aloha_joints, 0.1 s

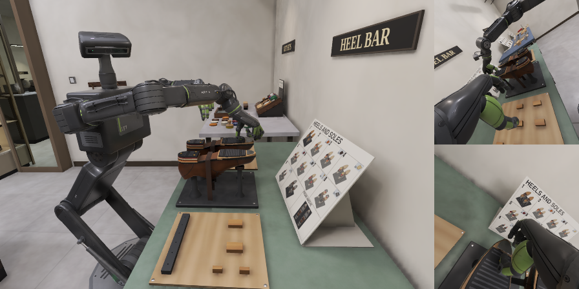R joints 102 0 -100 65 75 -64 60, 596 96 985, -3 2 -100, 98 20 -2, 23, tips 16 20 107, 16 73 108, 6 44 73, -10 40 65, -22 39 58. L joints 74 111 -69 126 142 -52 -57, 315 318 1032, 19 -29 -94, -51 79 -34, 67, tips 15 -6 124, 24 -88 126, 7 -87 126, -10 -41 66, -22 -39 59. Torso joints 379. Base. Camera 771 -802 1285, -31 89 -32, 95 32 -4
[1.292, 1.939, -1.205, 2.196, 2.485, -0.904, -0.988, 0.69, 0.015, -0.006, 0.124, 0.024, -0.088, 0.126, 0.007, -0.087, 0.126, -0.010, -0.041, 0.066, -0.022, -0.039, 0.059, 1.778, -0.004, -1.751, 1.126, 1.317, -1.120, 1.044, 0.24, 0.016, 0.020, 0.107, 0.016, 0.073, 0.108, 0.006, 0.044, 0.073, -0.010, 0.040, 0.065, -0.022, 0.039, 0.058, 0.379, 0.000, 0.000, 0.000]

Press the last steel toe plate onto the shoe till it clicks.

[1.292, 1.939, -1.205, 2.196, 2.485, -0.905, -0.988, 0.69, 0.015, -0.007, 0.124, 0.024, -0.088, 0.126, 0.007, -0.088, 0.126, -0.010, -0.041, 0.066, -0.021, -0.040, 0.059, 1.785, 0.000, -1.747, 1.134, 1.319, -1.127, 1.046, 0.23, 0.016, 0.021, 0.107, 0.016, 0.072, 0.108, 0.006, 0.044, 0.074, -0.010, 0.040, 0.066, -0.022, 0.040, 0.059, 0.379, 0.000, 0.000, 0.000]
